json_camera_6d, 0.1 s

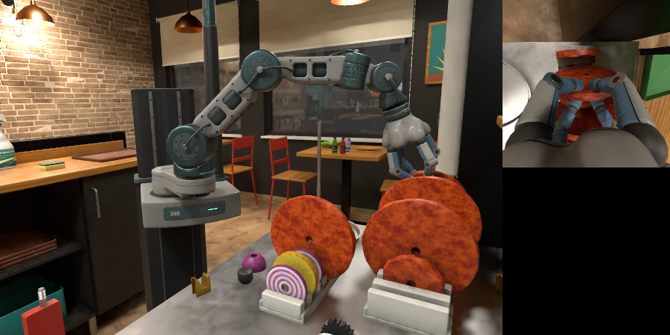R 422 22 832, 41 90 14, 16 8 -98, 20, tips 0 -18 155, 19 0 156, 0 21 156, -21 0 156. Base. Camera 382, -3 -98 -19
{"arm": {"position": [0.422, 0.022, 0.832], "rotation": [0.896, -0.429, 0.114, 0.163, 0.080, -0.983], "gripper": 0.020, "thumb": [0.000, -0.018, 0.155], "index": [0.019, 0.000, 0.156], "middle": [0.000, 0.021, 0.156], "ring": [-0.021, 0.000, 0.156]}, "base": [0.000, 0.000, 0.000]}

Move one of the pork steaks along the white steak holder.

{"arm": {"position": [0.423, 0.022, 0.834], "rotation": [0.903, -0.409, 0.129, 0.165, 0.053, -0.985], "gripper": 0.005, "thumb": [0.000, 0.007, 0.140], "index": [-0.021, 0.000, 0.125], "middle": [-0.001, -0.020, 0.124], "ring": [0.019, 0.000, 0.125]}, "base": [0.000, 0.000, 0.000]}
